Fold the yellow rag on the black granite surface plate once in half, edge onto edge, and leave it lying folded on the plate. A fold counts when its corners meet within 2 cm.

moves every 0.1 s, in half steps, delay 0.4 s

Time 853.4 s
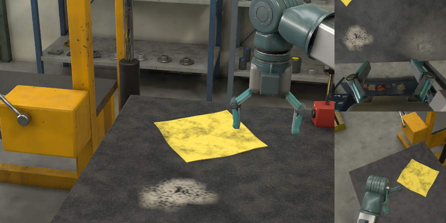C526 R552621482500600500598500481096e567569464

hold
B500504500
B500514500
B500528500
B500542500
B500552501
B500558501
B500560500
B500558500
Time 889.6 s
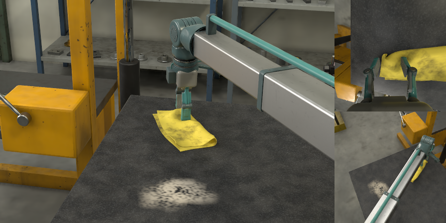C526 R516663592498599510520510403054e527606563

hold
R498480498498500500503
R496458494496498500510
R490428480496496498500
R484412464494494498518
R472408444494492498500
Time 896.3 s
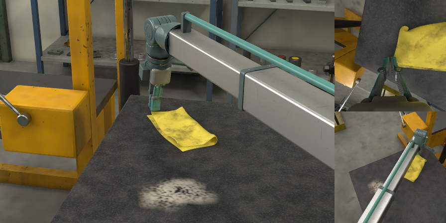C526 R496661597491598517530519407007e512604564

R494498494490544512500
R494500494490544512500
R494502494492544510500
R494504494492546510500
R494506494492546512500
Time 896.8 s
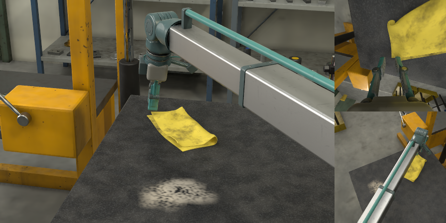C526 R495659596488598515497515401025e513603565

R494506494492544512500
R496508496492544512500
R496508496492542510500
R496506496494530508500
R498502498496516504500
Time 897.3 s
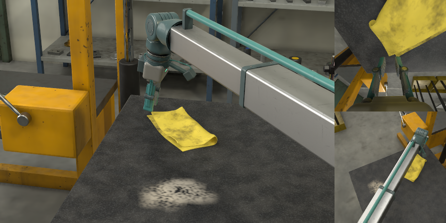C526 R494660594485598513464507407025e513604564

hold
hold
hold
R500502500
R500506498
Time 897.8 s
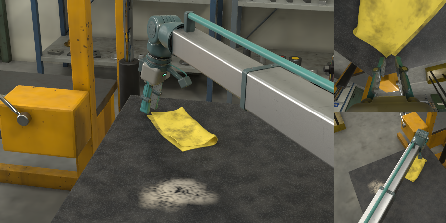C526 R493661593482598512444500417025e514605564

R498510498
R498512498
R498512498
R500512500
R500512500
R500512500
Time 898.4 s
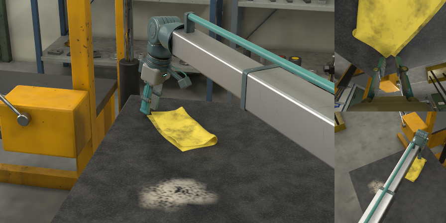C526 R493662593482598512444500417025e514606564

R500500500
hold
hold
hold
hold
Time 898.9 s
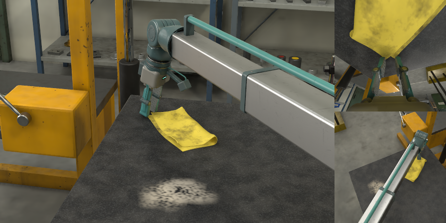C526 R493663593482598513444500417025e514607564

hold
R500502500
hold
R498502498
R498502496500500500495
R496502496
R496502494500500500490
R494502494500500500490
R496502494500500500493
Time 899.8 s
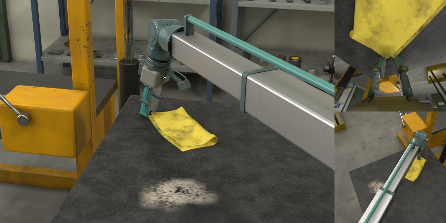C526 R493663593482598512444500417025e514607563

R496502494
R496502496500500500497
R496502496
hold
R498502498
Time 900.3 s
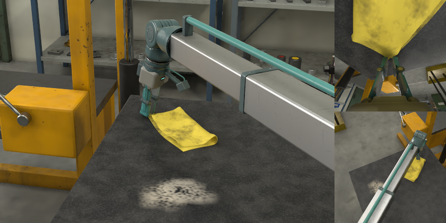C526 R492663592482598513444500417012e513607562

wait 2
R498500500498500500500
R500496500
R500490500
R500484500500500500525
R502478502
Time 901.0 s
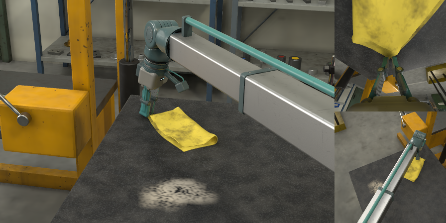C526 R492663591482598513444500417008e513607562

R504476504500500500531
R504478506
R504480506
hold
hold
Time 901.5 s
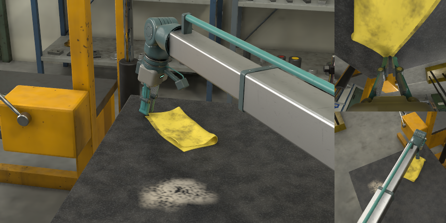C526 R492660591482598512444500417015e513604562

hold
hold
R502498496498492498500
R504496490498484494500
R506496486496478492500
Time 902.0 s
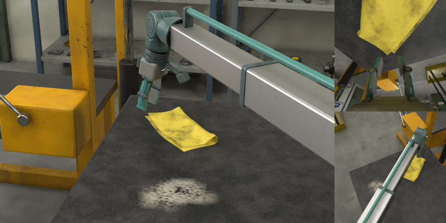C526 R492657592482598512444500417039e513601563

R508496484496478490500
R508496486496478492500
R508496486496476492500
R506496484496476492500
R506494484494474490500
R508494480494468490500
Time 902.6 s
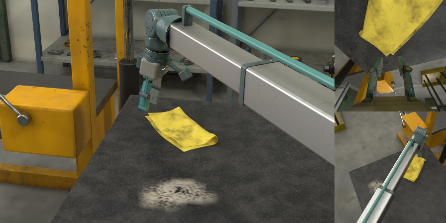C526 R493657590486599508454500411039e512600563

R512494476494460488500
R514494472496456490500
R514494470500454490500
R514494470502452492500
R514494470502452494500
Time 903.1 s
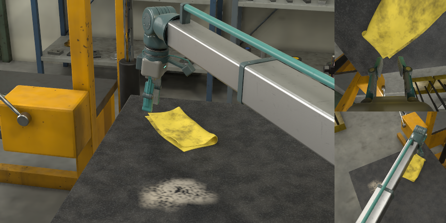C526 R495656586491600502473500404039e511599562

R514494472500452494500
R514496472500452494500
R514496472500452496500
R514498472500454498500
R514498472500454498500
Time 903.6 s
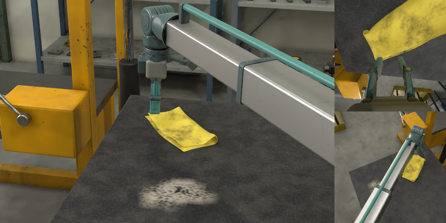C526 R498654580497600500507500400039e511598557

R514498472500454500500
R512498470500452500500
R514500470500452500500
R514500470500452500500
R514502472500452500503
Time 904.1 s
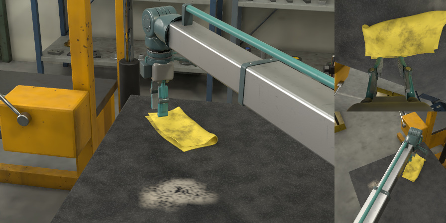C526 R501654574500600500540500409039e513597551

R512502472500452500500
R512502472500454500500
R512504472500454500500
R514504470500452500500
R514504470500452500500
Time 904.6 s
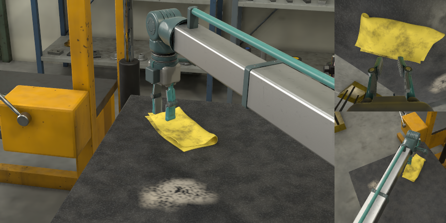C526 R504654568499600500570500428039e516597545

R514504470500452500500
R512506472500454500500
R512506472500454500500
R512506472500452500500
R514508472500452500500
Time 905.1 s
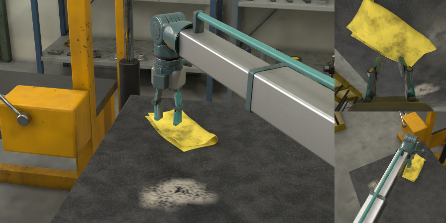C526 R506654562499600500590501457042e519598539

R514508472500452500500
R514510472500452500500
R514508470500452500500
R512510470500454500500
R512510470500454500500
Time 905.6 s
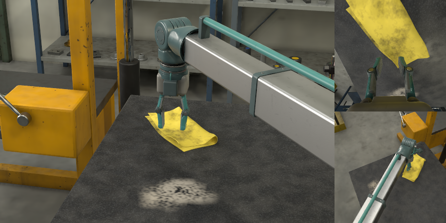C526 R509656556499600500600501490042e521599533

R512512474500456500500
R510508482500468500500
R506504490
hold
hold
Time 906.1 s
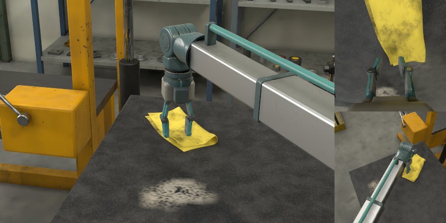C526 R512658549499600500597501525042e524601527

hold
R502506500500500498495
R506512502500500498491
R508518502
R508520504
R506518502
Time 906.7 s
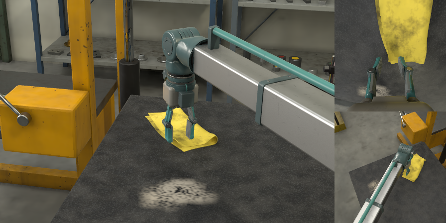C526 R513659548500600500594501535042e525602526

R504514502
hold
R500502500500500500492
hold
R500496500500500500484
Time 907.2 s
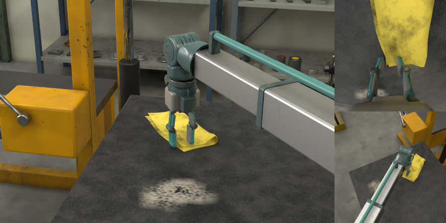C526 R514662548500600500594500535033e526605526

R500496500
R500496500500500500491
R500496500
hold
hold
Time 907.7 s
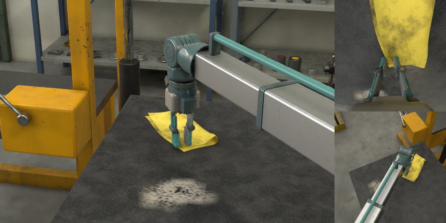C526 R514662548500600500594500535016e526605526

R500498500500500500493
hold
hold
hold
hold
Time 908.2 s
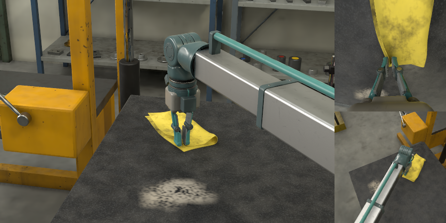C526 R514662548500600500594500535002e526604526

hold
R500498500
R504484504
R508466506
R514450508
R516446504
R520450494
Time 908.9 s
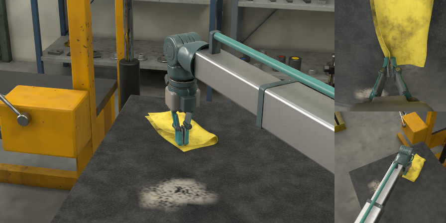C526 R514661548500600500594500535002e526604526

R522458486
R518474486
hold
hold
hold
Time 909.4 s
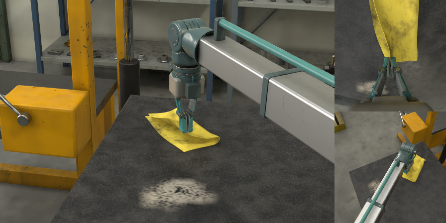C526 R518652549500600500594500535002e529595526

R500512492
R500524486
R500536482
R500540482
R500540484
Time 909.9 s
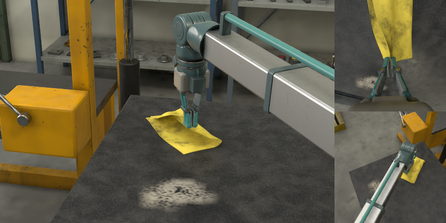C526 R519650547500600500594500535002e530594525

R500536484500498500500
R500524490
hold
hold
R500502500
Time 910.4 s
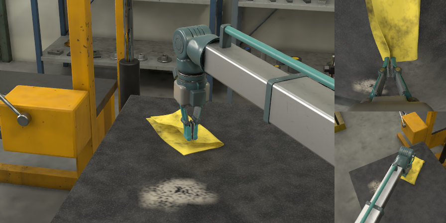C526 R519657543500600500594500535002e530601521

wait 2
R500506498
R498512494502502500500
R498516494
R498514494500502500510
R496508496500500500507
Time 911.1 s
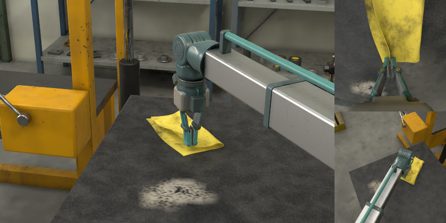C526 R519659543500600500593500536002e530602521

R494504496500500500517
R488502496
R486502494500500500521
R482502494
R480502492500500500513
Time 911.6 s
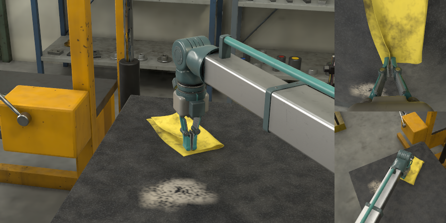C526 R519662542500600500594500535005e530604519

R478502492
R478504492
R480502494
R484500494500500500506
R490492494
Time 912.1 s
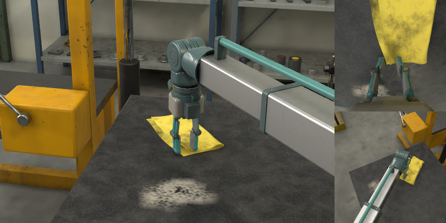C526 R515662540500600500594500535032e527605518

R498484494500500500516
R504474494
R512466492500500500514
R516466492
R518472492
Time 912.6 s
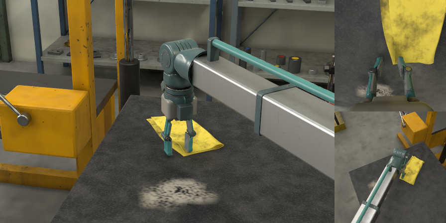C526 R512662539500600500594500535040e524604517

R514484494
hold
hold
hold
R504478490500500500510
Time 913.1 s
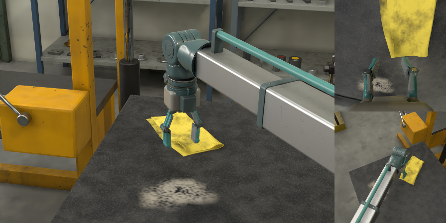C526 R514656537500600500594500535058e527599515

R508454476500500500524
R514432454
R522426436498500500533
R528430422
R530440414498498500517
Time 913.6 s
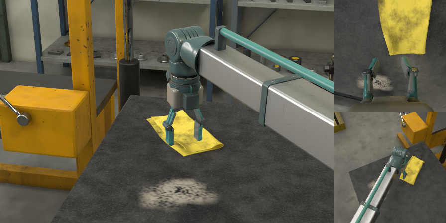C526 R516652536500600501594500535059e527596514

R528456418
R524472432500500500500
R514486458
hold
R502498494
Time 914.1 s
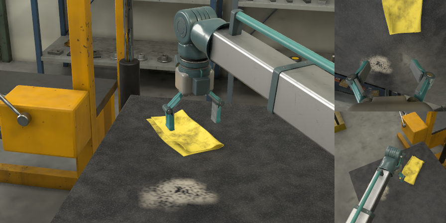C526 R521638520500600500593500535096e533584499

hold
hold
hold
hold
hold
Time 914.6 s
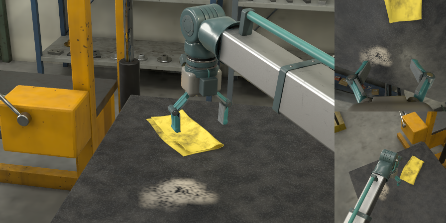C526 R523637515500600500594500535096e535582493

hold
hold
hold
hold
hold
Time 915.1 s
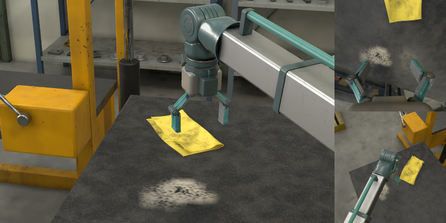C526 R523637515500600500594500535096e535582493

hold
hold
hold
hold
hold
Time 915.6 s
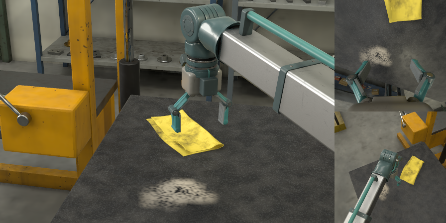C526 R523637515500600500594500535096e535582493

done
